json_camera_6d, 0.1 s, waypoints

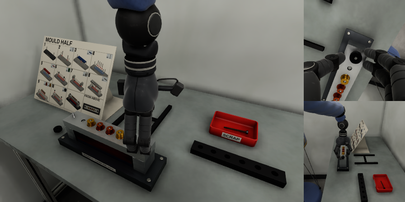R -20 90 430, 1 84 54, -17 53 -83, 38, tips 0 -31 176, 15 30 178, -15 30 178. Base. Camera 435, -1 -84 -54
{"arm": {"position": [-0.020, 0.090, 0.430], "rotation": [0.986, 0.084, -0.146, -0.168, 0.529, -0.832], "gripper": 0.038, "thumb": [0.000, -0.031, 0.176], "index": [0.015, 0.030, 0.178], "middle": [-0.015, 0.030, 0.178]}, "base": [0.000, 0.000, 0.000]}

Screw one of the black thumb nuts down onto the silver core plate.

{"arm": {"position": [-0.022, 0.090, 0.429], "rotation": [0.967, -0.144, 0.212, 0.256, 0.516, -0.817], "gripper": 0.038, "thumb": [0.000, -0.031, 0.176], "index": [0.015, 0.029, 0.177], "middle": [-0.015, 0.029, 0.178]}, "base": [0.000, 0.000, 0.000]}
